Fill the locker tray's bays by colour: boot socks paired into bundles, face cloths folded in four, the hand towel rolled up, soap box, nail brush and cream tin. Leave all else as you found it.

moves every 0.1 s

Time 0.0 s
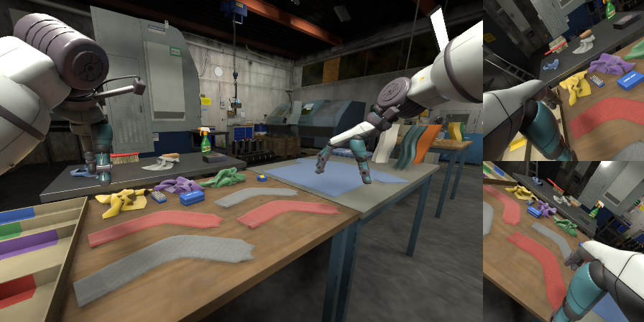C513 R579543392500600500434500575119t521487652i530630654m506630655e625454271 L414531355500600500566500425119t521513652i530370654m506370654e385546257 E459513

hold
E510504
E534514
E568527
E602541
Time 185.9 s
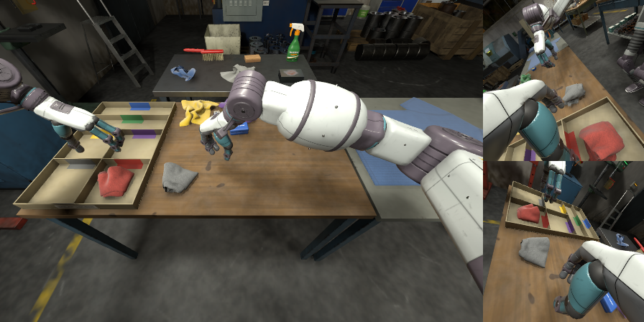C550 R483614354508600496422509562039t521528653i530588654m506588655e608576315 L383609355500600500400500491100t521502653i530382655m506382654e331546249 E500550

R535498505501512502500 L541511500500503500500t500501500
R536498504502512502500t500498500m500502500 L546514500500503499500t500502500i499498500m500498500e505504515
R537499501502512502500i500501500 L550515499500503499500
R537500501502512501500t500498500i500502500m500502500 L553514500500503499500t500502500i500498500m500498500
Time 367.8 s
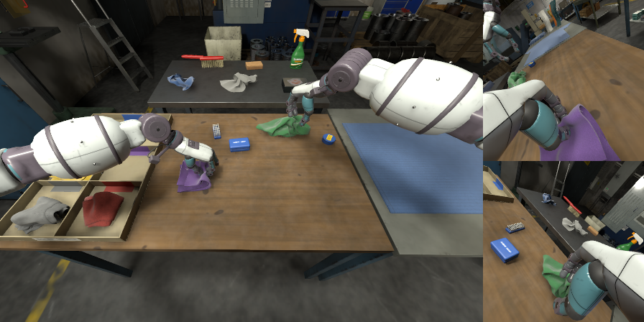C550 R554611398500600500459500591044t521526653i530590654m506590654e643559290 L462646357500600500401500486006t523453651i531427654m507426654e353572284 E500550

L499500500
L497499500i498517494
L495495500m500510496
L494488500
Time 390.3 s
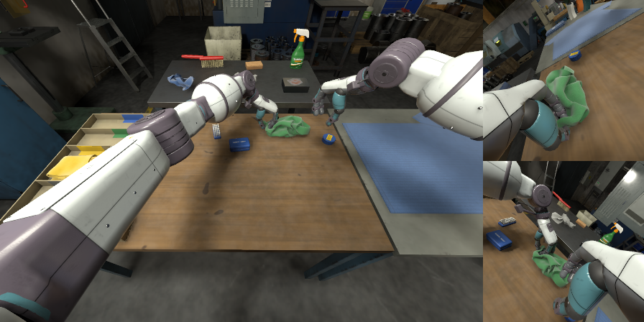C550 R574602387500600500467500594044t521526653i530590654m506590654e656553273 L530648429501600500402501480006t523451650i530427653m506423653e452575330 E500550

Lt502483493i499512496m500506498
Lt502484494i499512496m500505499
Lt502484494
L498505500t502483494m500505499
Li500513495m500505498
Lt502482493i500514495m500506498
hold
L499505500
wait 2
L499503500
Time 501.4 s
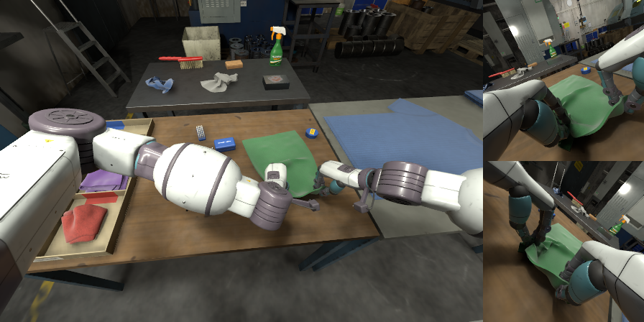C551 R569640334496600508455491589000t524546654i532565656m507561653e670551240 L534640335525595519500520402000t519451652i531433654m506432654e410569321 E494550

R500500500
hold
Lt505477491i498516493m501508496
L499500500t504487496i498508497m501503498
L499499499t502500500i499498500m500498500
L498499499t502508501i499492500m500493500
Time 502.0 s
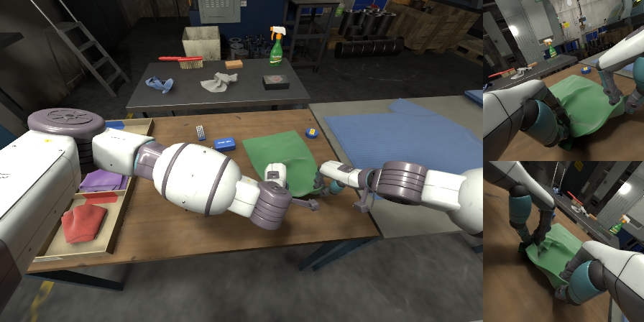C551 R569640334496600508454491589000t524546654i532565656m507561653e670551240 L533640335525595519500520402000t519452652i530432655m506430654e409569321 E494550

L499498499t503505501i499496500m500497500
L499499499t502508501i499493500m500495500
L500498498t501503500i500498500m500498500
L499499498t500505500i500495500m500496500
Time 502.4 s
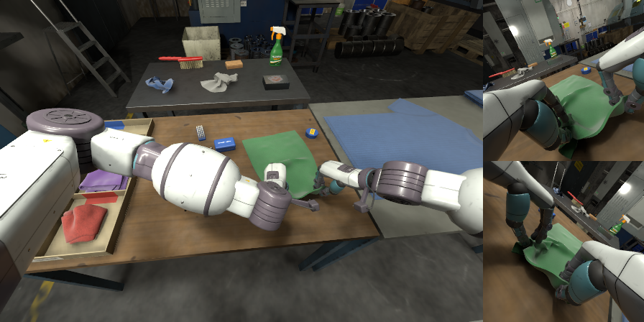C551 R569640334496600508454491589000t524546654i532565656m507561653e670551240 L533639334525595519500520402015t522460653i529425655m506425654e409569320 E494550

L499498499t500501500i500499500m500498500
L499498499t500504500i500496500m500496500
Lt500507500i500493500m500493500
Lt500510500i500490500m500490500
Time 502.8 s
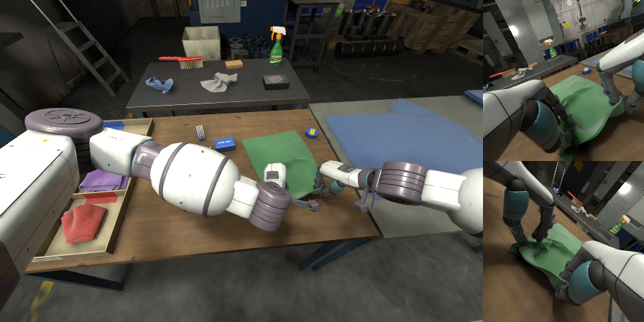C551 R569640334496600508454491589000t524546654i532565656m507561653e670551240 L533638334525595519500520402024t522464653i530420654m506420654e409568320 E494550

Lt500510500i500490500m500490500
hold
hold
hold
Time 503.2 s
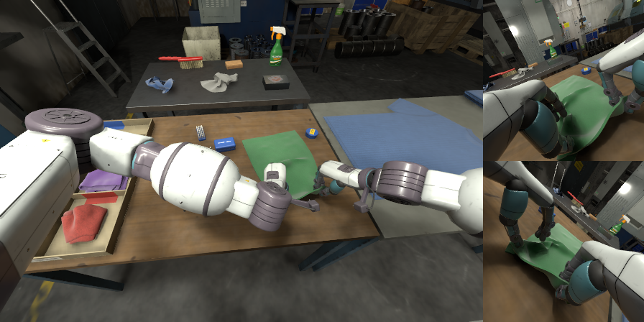C551 R569640334496600508454491589000t524546654i532565656m507561653e670551240 L533638334525595519500520402043t521474653i530410655m506410654e409568320 E494550

hold
L499491498e500493502
L498481496e498487503
L495472496e494482502
L492470496500501501500e490480500
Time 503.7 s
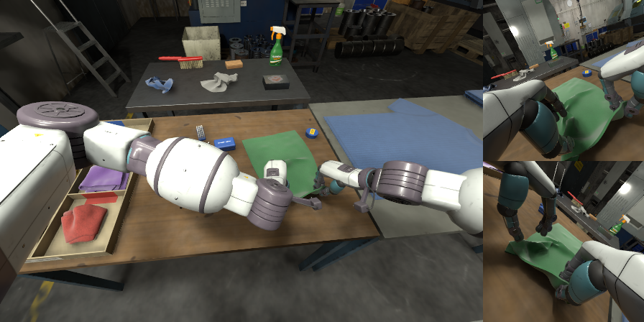C551 R569640334496600508454491589000t524546654i532565656m507561653e670551240 L532632333525595519500520402044t521474653i530410655m506410654e407564321 E494550

L487474498498505503500e484474499
L483482499496509507500e479469498
L477486501495512509500e473466494
L473486501496513509500e469463490
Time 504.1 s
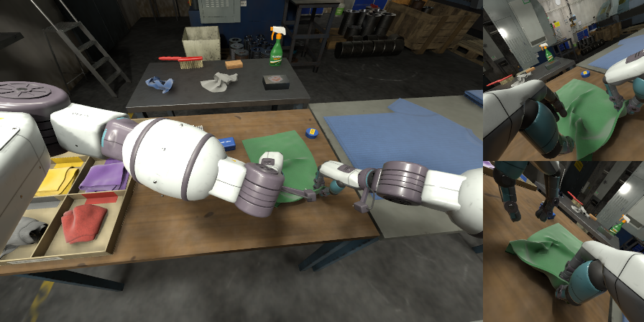C551 R569640334496600508454491589000t524546654i532565656m507561653e670551240 L525623332519597514488516402044t521474653i530410655m506410654e400553320 E494550

L466489499495513509500e463464485
L461491498495513509500e460465481
L456492499495513509500e457465476
L454493500495513509500e458467473
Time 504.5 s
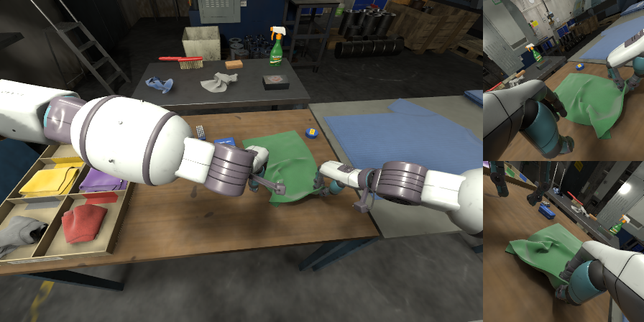C551 R569641334496600508454491589000t524546654i532565656m507561653e670551240 L509620331508600505469508405044t521474653i530410655m506410654e384539313 E494550

L460495502495510507500e464473475
L469499501496507506500e474482481
L483499501498504503500
L493500500
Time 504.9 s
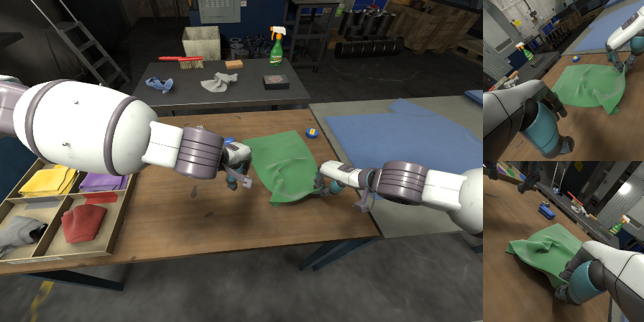C550 R570640334496600508454491589000t524546654i532565656m507561653e671551240 L496618331501600501458501409044t521474653i530410655m506410654e373531305 E494550

hold
hold
hold
hold
L505501498501504500500m500501500
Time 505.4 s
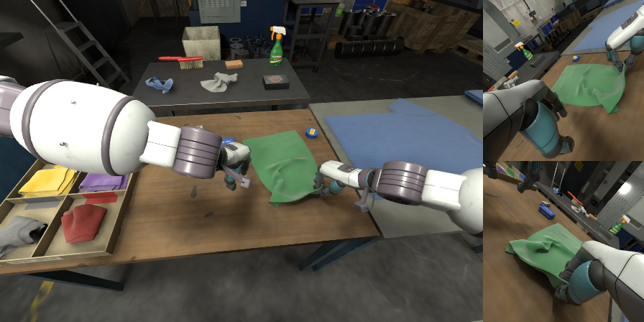C551 R569640334496600508454491589000t524546654i532565656m507561653e671551240 L496618331500600500458500409044t521474653i530410655m506410654e373531305 E494550

L510502496502508499500t500499500i500501500
L516503493503512497500t500496500
L519504492503516496500t500492499i500504500m500501500e500506500
L521506492504518495500t500499500i500502500m500502500e500506500
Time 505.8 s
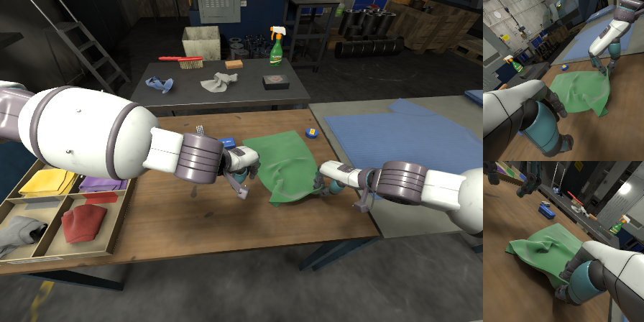C551 R569641334496600508454491589000t524546654i532565656m507561653e670551240 L503620329504600504442506419037t522469653i530413655m506411654e373533305 E494550

L521506493504518495500t500497500i500503500e501507501
L521507493504518495500t500502500i500501500e500509501
L520507493504519495500t500499500e501508501
L519506493504519494500t500495499i500504499m500502500e501506501
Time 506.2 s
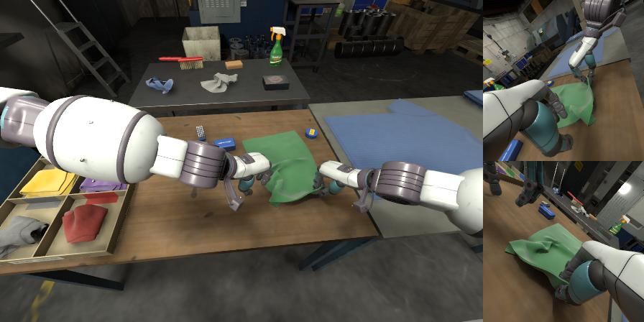C551 R569641334497600508454491589000t524546654i532565656m507561653e670552240 L511623326512599508423514437035t522469653i530414654m506413654e374536306 E494550

L519508492504518494500t500499500i500502500m500503500e503506503
L518507493504518494500t500499500m500501500e504504504
L518507495504518495500t500495499i500503499m500502499e506501505
L516509495503518495500t500500501i500501500m500502500
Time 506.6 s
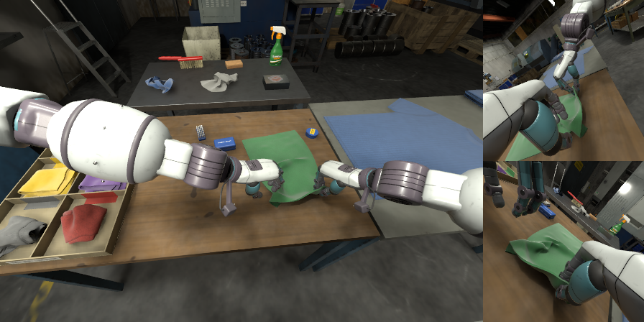C551 R569640333497600508455491589000t524546654i532565656m507561653e671551240 L519625323521597510412523459028t522465652i530418654m506415654e377536308 E494550

L517509495502519495500t500498500i500502500m500501500
L518512496501519494500t500503501i500498501
L520511498500518494500t500502500i500499500m500501500
L520512497500518494500i500499500
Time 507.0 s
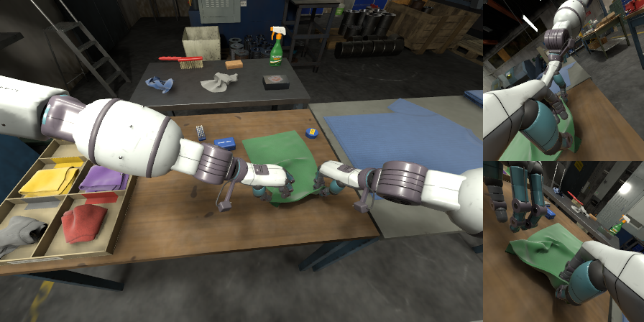C551 R569640334497600508454491589000t524546654i532565656m507561653e671551240 L527629321530595505406530484030t521467653i530417654m506416654e383534312 E494550

L520512497500518494500
L518514497500518494500
L515514498500518494500
L511514499500519494500
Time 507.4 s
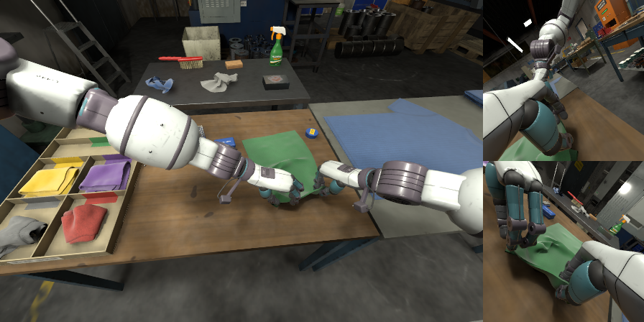C551 R569640334497600508454491589000t524546654i532565656m507561653e670551240 L534635320538592496408538508030t521467653i530417654m506417654e395531319 E494550

L507514499500517495500
L502513500500511497500
L499513500
L498512502
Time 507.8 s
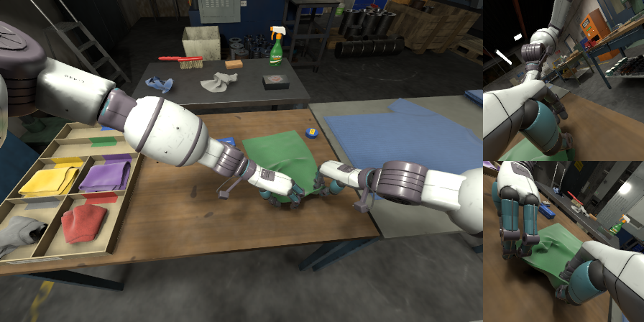C551 R569640334497600508454491589000t524546654i532565656m507561653e670551240 L535640319541591491412542520030t521467653i530417654m506417654e403531322 E494550

L499512503
L500509505500500500500
L501507504
L500503503
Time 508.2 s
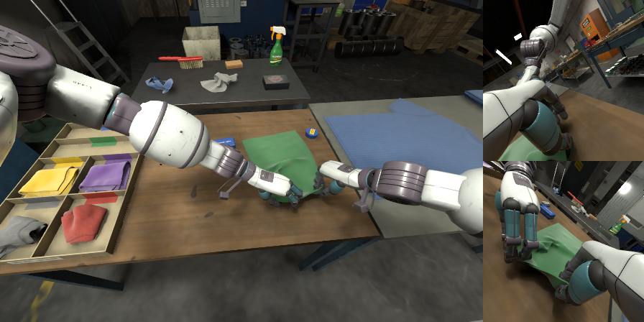C551 R569640334497600508454491589000t524546654i532565656m507561653e670551240 L535643321541591491412542520030t521467653i530417654m506417654e404534323 E494550

hold
hold
L500500500
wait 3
L500501500
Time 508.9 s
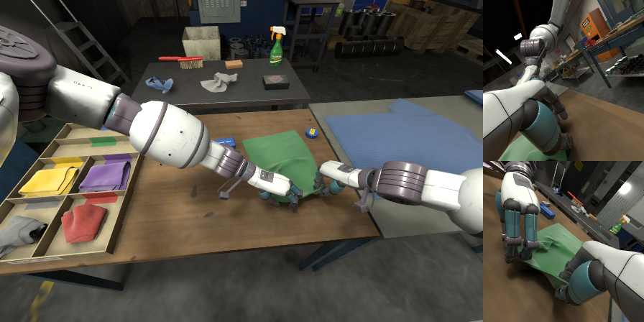C551 R569640334496600508454491589000t524546654i532565656m507561653e670551240 L535643321541591491411542520030t521467653i530417654m506417654e404534323 E494550

L500502500
L500502500
L500502500
L500503500
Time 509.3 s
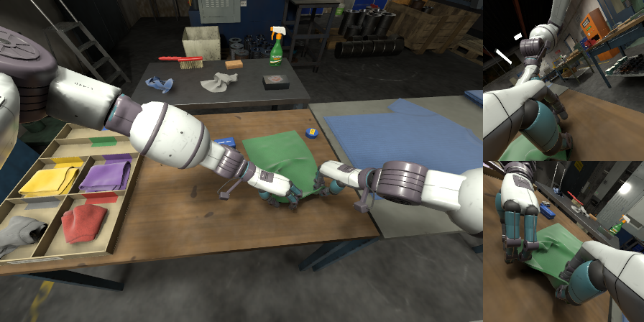C551 R569640334497600508454491589000t524546654i532565656m507561653e670551240 L535644321541591491411542520030t521467653i530417654m506417654e404535323 E494550

hold
L500500500
hold
hold
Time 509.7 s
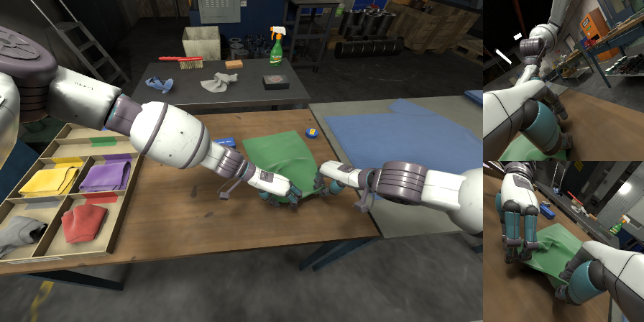C551 R569640334496600508454491589000t524546654i532565656m507561653e670551240 L535644321541591491411542520029t521466653i530417654m506417654e404535323 E494550

Lt500502501
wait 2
R502500500 L499500497
R504501499499500500500 L498500495
R507501497 L497500492t500502500
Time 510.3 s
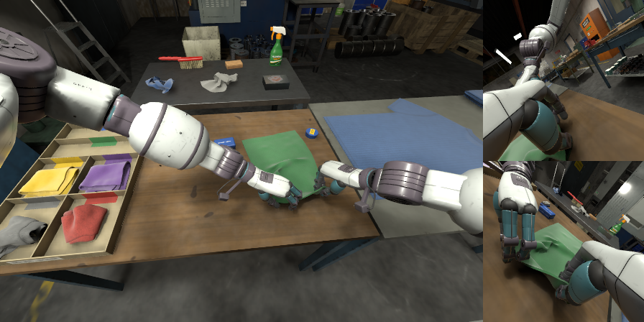C551 R570641333497600508454492589000t524546654i532565656m507561653e671550240 L535644320541591491411542520030t521467654i530417654m506417654e404535323 E494550

R509500495498500499500 L496501490t500502500
R511500494 L495501488
R510500494498500499500 L495501487
R510501495498500499500 L495500489
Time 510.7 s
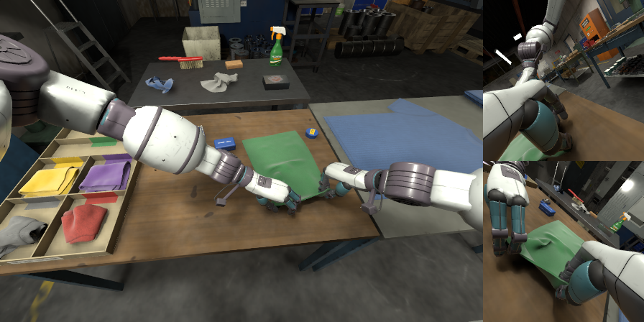C550 R574641331498600506454494589000t524546654i532565656m507561653e671542240 L533644316541591491411542520030t521467653i530417654m506417654e401536321 E494550

R509501496497500499500 L494500489
R510501496 L495501489
R510500496498500499500 L496501489t501502500
R511500496498500499500 L496501489
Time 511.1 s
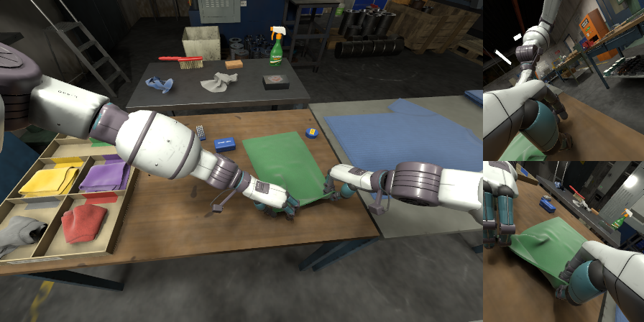C551 R578641329499600503454497589000t524546654i532565656m507561653e671536240 L531644311541591491411542520030t521467653i530417654m506417654e397537320 E494550

R511500496498500499500 L495501490
R509500496 L495501491
R507500496498500499500 L496500493
R504500498 L498500496t501503501
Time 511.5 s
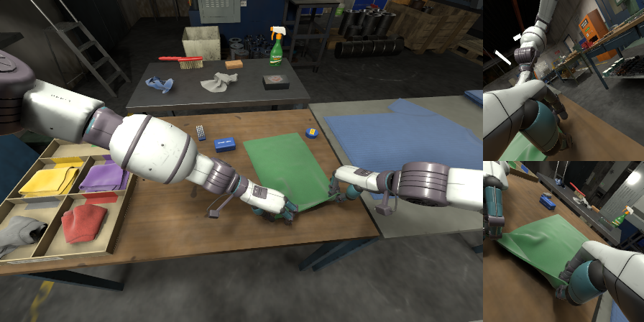C550 R582641327500600500454500589000t524546654i532565656m507561653e671530240 L529644308541591491412542520029t521467653i530417654m506417654e395538319 E494550

hold
hold
Lt500499500
hold
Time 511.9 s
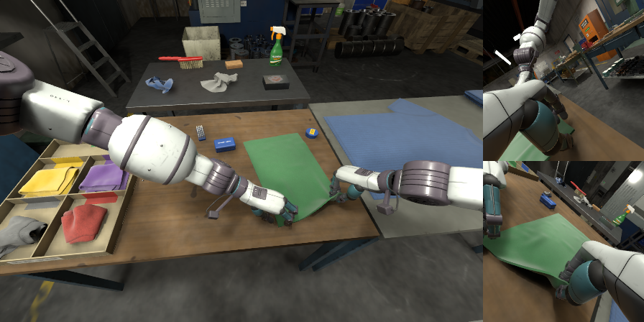C551 R582641327500600500454500589000t524546654i532565656m507561653e671530240 L529644307541591491411542520032t522469654i530417654m506417654e394538319 E494550

hold
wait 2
L501498500500497502500
L502495500500493504500
L502492499500488506500
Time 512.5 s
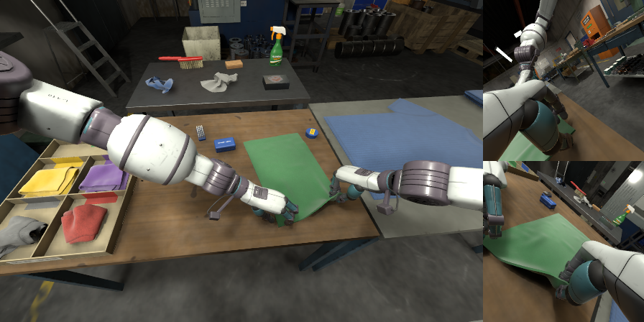C551 R582641327500600500454500589000t524546654i532565656m507561653e671530240 L529643307539592493410540516031t522468654i530417654m506417654e394538318 E494550

L503490499501485508500
L503492499500483508500
L503495500499483507500
L503499500499482505500
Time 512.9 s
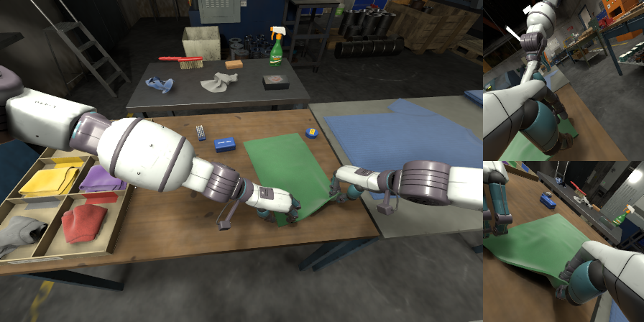C550 R582641327500600500454500589000t524546654i532565656m507561653e671530240 L530641308529596500405529495031t522468654i530417654m506417654e389543316 E494550

L504499501499482505500
L504500501498481505500
L505498502498481504500
L505499501499481504500
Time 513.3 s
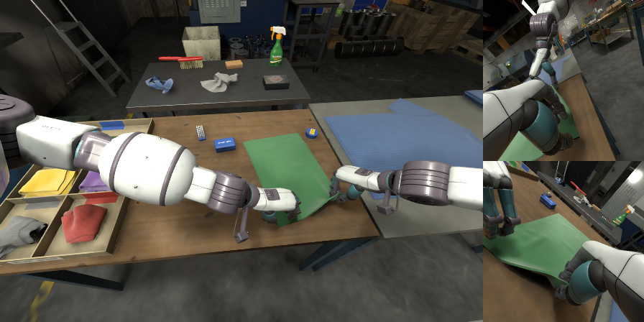C551 R582641327500600500454500589000t524546654i532565656m507561653e671530240 L531640308522597503407522470031t522468654i530417654m506417654e386557313 E494550

L505499502499482505500
L505500502499482505500e515522503
L506500502499482505500e518519505
L506500503499481504500e520518506
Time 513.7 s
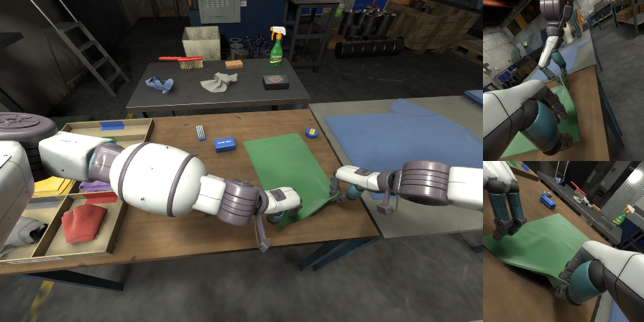C551 R582641327500600500454500589000t524546654i532565656m507561653e671530240 L533640310514599505417515447031t522468654i530417654m506417654e391566313 E494550

L506499502498481505500e523517508
L504500502498481505500e525515508
L504500501498482505500e526514508
L503501502499482504500e525515507
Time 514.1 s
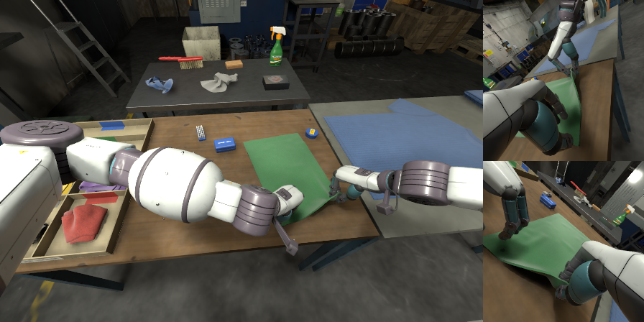C551 R582641327500600500454501589000t524546654i532565656m507561653e671530240 L534640311507600505433508426031t522468654i530417654m506417654e400572316 E494550

R501500500 L503501501499481503500e524517505
L503500502499481501500e523517503
R502499500 L502500502499481501500e522516502
R502501499 L502503502499481501500e522518502
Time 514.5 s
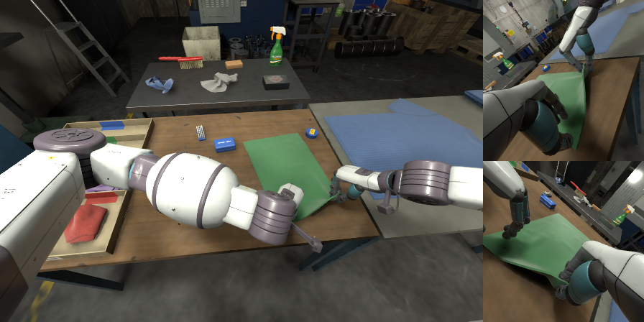C550 R582641327500600499454501589000t524546654i532565656m507561653e671529240 L534640311504600503454505411031t522468654i530417654m506417654e408579317 E494550

R503500500 L502502503499481501500e523517501
R503500500 L502504503498481502500e524517500
R503499500 L502503502498481502500e524517500
R503501499 L502504501499481501500e524518499
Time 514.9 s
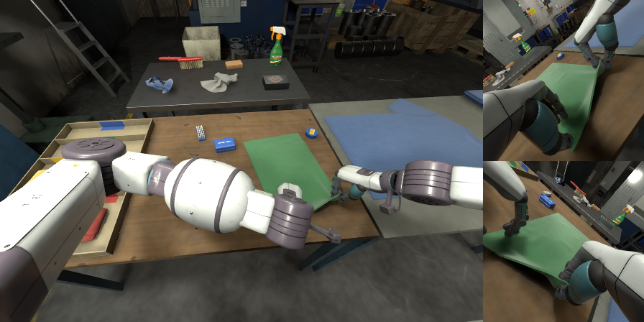C551 R584641327500600500454500589000t524546654i532565656m507561653e671527240 L535641312502600501479501402031t522468654i530417654m506417654e416586317 E494550

R503501499 L502505501499482501500e523518498
R503501499501500501500 L501507501499485501500
R503501500 L501508501499490501500
R504502499 L500510500500495501500
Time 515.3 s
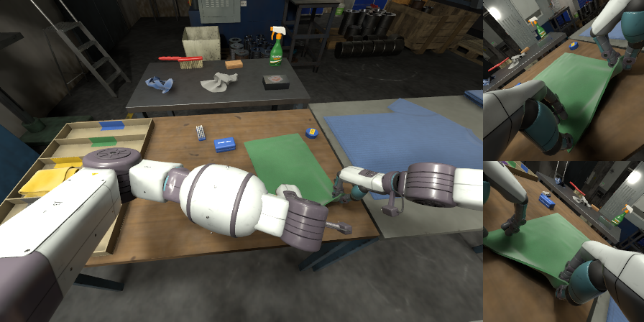C551 R585641327499600500454499589000t524546654i532565656m507561653e671526240 L535644312501600499500499400031t522468654i530417654m506417654e423592315 E494550

L500507500
R502500500 L500505499
hold
hold
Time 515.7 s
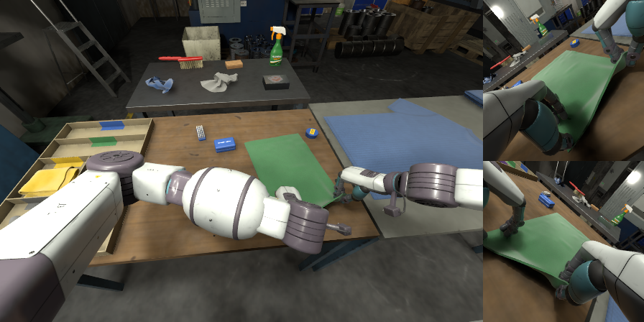C551 R586641327499600500454499589000t524546654i532565656m507561653e670524240 L535646312500600500502500400031t522468654i530417654m506417654e423594315 E494550

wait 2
L500501500
L500502500
L500503500
L500503500
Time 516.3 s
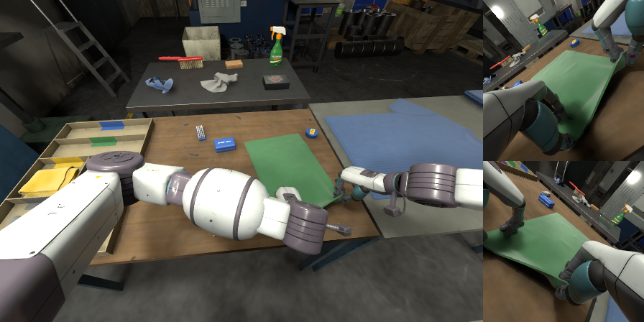C551 R586642327499600500454499589000t524546654i532565656m507561653e670525240 L535646312500600500502500400031t522468654i530417654m506417654e423594314 E494550

L500503500
L500503500
Lt500499500m500499501
R500501500 L500503500
Li501500501
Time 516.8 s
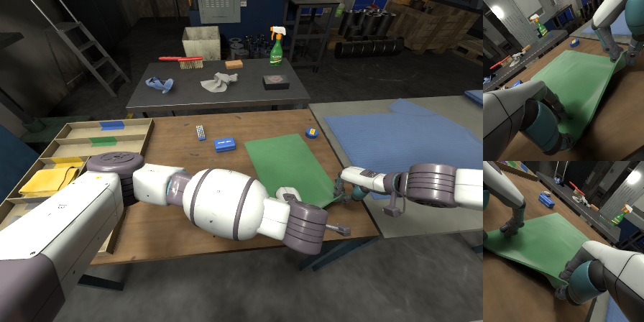C550 R586642327499600500454499589000t524546654i532565656m507561653e671525240 L535647312500600500502500400030t522468654i529417654m506417654e423594314 E494550

hold
Lt500497499i500502500m500502500
Lt500493499i500503499
Lt501488497i500507498m500503499
L500502500t501487497i500508498m500504499
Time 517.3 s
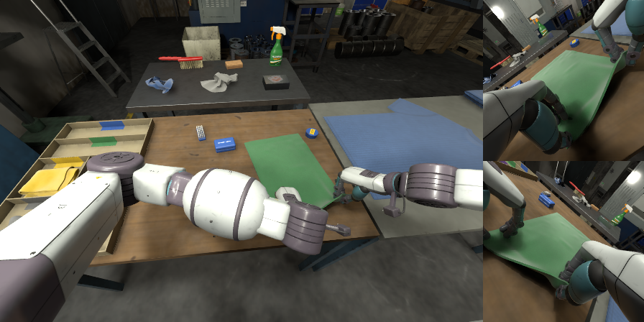C550 R586642327499600500454499589000t524546654i532565656m507561653e671525240 L535647312500600500502500400022t522462652i530420654m506419654e423594314 E494550

Lt501484495i500510497m500505498
L500502500t501487496i500509497m500505498
Lt501493498i500505499m500503499
L500502500t500498500i500502500m500502501
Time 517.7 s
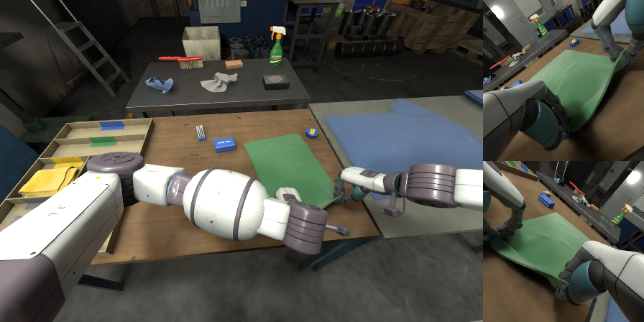C550 R586642327499600500454499589000t524546654i532565656m507561653e670525240 L535647312500600500502500400003t523449649i530428652m506425652e423595314 E494550

Lt500500501i500501500m500501501
L500502499t499503501i500500501m500500501
R500500500 Lt499504502i500499501
L500503499t499506502i500498501m500499501
L500503500
hold
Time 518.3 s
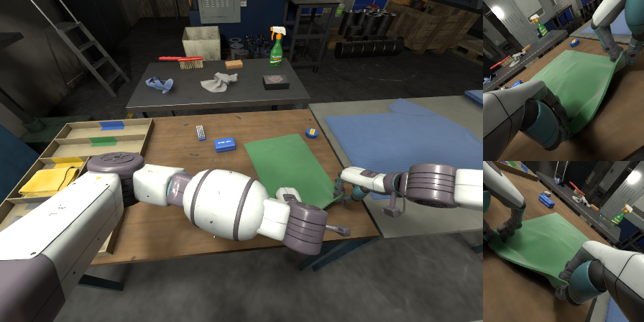C550 R586642327499600500454499589000t524546654i532565656m507561653e671525240 L535647313500600500502500400007t522454651i530428653m506425653e424595314 E494550

Lt500499500i500501500m500501500
Lt501493498i500504499m500503500
L500502500t501490497i500506498m500504499
hold
L500503499t502485495i499510497m500505499
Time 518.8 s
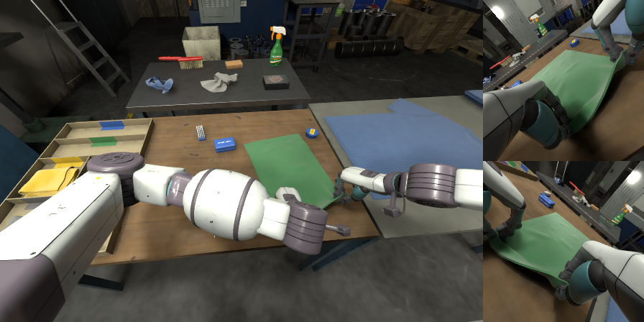C550 R586642327499600500454499589000t524546654i532565656m507561653e670525240 L535647313500600500502500400001t522450650i530429652m506428652e423595314 E494550

Lt502485494
Lt502483493i499512496m500505499
L500502500t502481492i500513495m501505498
Lm501505498
L500503500i500514495
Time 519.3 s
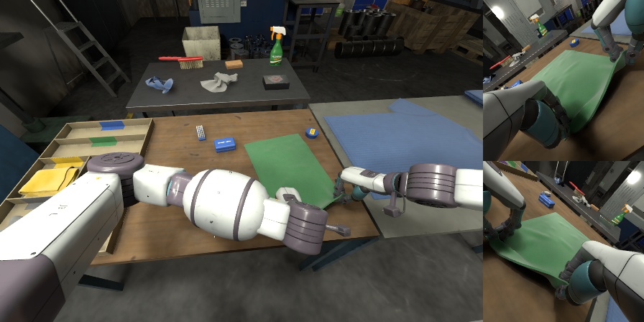C550 R586642327499600500454499589000t524546654i532565656m507561653e670525240 L535647312500600500501500400000t522449650i530430653m506431652e423595314 E494550

Lm500504499
hold
Lt502480492
Li499514495
Lm500504499
Li499515495
hold
R500500501 L499502500t502479491m500504498
R500499502498501499500 L499500501498500500500i500515494
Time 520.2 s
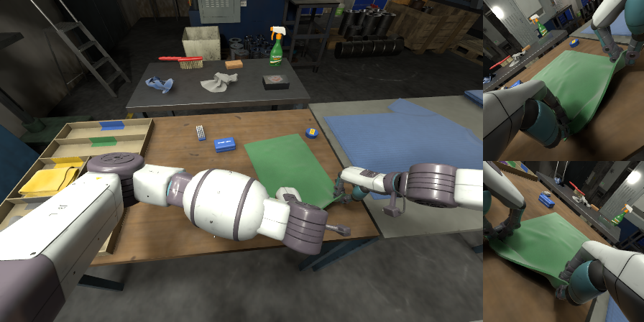C550 R586642327499600500454500589000t524546654i532565656m507561653e670525240 L535647312501600500501500400000t522450651i529430653m506433652e423595314 E494550

R500498504496501498500 L498498503496500499500
R499496507493500498500 L498494505493500498500
R498495509492500498500 L497489507491500498500
R498494509491500497500 L497486508490500498500
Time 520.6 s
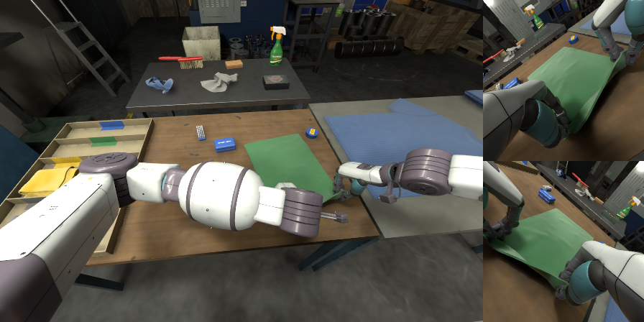C551 R585640329502600491455509589000t524546654i532565656m507561653e671529241 L534644314503599490501490401000t522449651i529430653m506433652e420594313 E494550

R498494508491500497500 L497486507490500498500
R499495506492500498500 L498489504492500498500e491494500
R499496504494500498500 L498492503494500498500
L499495501
